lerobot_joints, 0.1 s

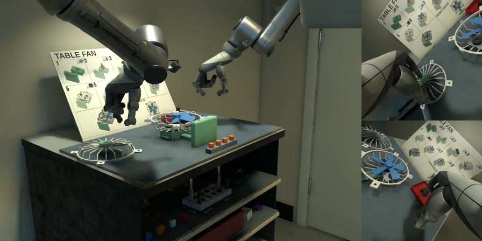R joints 80 57 -122 99 9 -13 93, 647 -195 113, 0 1 -100, 79 61 1, 22, tips 15 24 122, 17 78 123, 7 47 80, -11 44 71. L joints 69 51 -110 116 17 -70 110, 590 180 96, 3 14 -99, -100 -1 -3, 11, tips 16 -31 122, 18 -70 123, 7 -47 80, -11 -43 71. Torso joints 835. Camera -245 675 346, 75 -62 -25, -64 -77 -2
{"right_j1.pos": 79.9, "right_j2.pos": 56.9, "right_j3.pos": -121.7, "right_j4.pos": 98.8, "right_j5.pos": 8.6, "right_j6.pos": -13.3, "right_j7.pos": 92.8, "right_grip.pos": 22, "right_thumb_x.pos": 15.3, "right_thumb_y.pos": 23.7, "right_thumb_z.pos": 121.8, "right_index_x.pos": 17.0, "right_index_y.pos": 77.8, "right_index_z.pos": 123.2, "right_middle_x.pos": 6.9, "right_middle_y.pos": 46.8, "right_middle_z.pos": 79.7, "right_ring_x.pos": -10.6, "right_ring_y.pos": 43.7, "right_ring_z.pos": 71.2, "left_j1.pos": 69.3, "left_j2.pos": 50.9, "left_j3.pos": -109.8, "left_j4.pos": 116.3, "left_j5.pos": 16.8, "left_j6.pos": -69.7, "left_j7.pos": 109.6, "left_grip.pos": 11, "left_thumb_x.pos": 16.5, "left_thumb_y.pos": -31.1, "left_thumb_z.pos": 122.0, "left_index_x.pos": 18.1, "left_index_y.pos": -70.2, "left_index_z.pos": 123.4, "left_middle_x.pos": 7.2, "left_middle_y.pos": -47.2, "left_middle_z.pos": 80.0, "left_ring_x.pos": -10.5, "left_ring_y.pos": -43.4, "left_ring_z.pos": 71.0, "t1.pos": 835.0}

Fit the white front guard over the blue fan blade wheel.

{"right_j1.pos": 79.9, "right_j2.pos": 56.9, "right_j3.pos": -121.7, "right_j4.pos": 98.9, "right_j5.pos": 8.6, "right_j6.pos": -13.4, "right_j7.pos": 92.8, "right_grip.pos": 22, "right_thumb_x.pos": 15.5, "right_thumb_y.pos": 23.6, "right_thumb_z.pos": 121.9, "right_index_x.pos": 17.0, "right_index_y.pos": 77.9, "right_index_z.pos": 123.2, "right_middle_x.pos": 6.9, "right_middle_y.pos": 46.9, "right_middle_z.pos": 79.4, "right_ring_x.pos": -10.6, "right_ring_y.pos": 43.7, "right_ring_z.pos": 71.3, "left_j1.pos": 68.1, "left_j2.pos": 53.2, "left_j3.pos": -106.5, "left_j4.pos": 110.2, "left_j5.pos": 19.9, "left_j6.pos": -61.4, "left_j7.pos": 111.1, "left_grip.pos": 11, "left_thumb_x.pos": 16.1, "left_thumb_y.pos": -30.9, "left_thumb_z.pos": 122.1, "left_index_x.pos": 18.1, "left_index_y.pos": -70.1, "left_index_z.pos": 123.3, "left_middle_x.pos": 7.1, "left_middle_y.pos": -47.3, "left_middle_z.pos": 80.2, "left_ring_x.pos": -10.5, "left_ring_y.pos": -43.4, "left_ring_z.pos": 71.1, "t1.pos": 834.6}
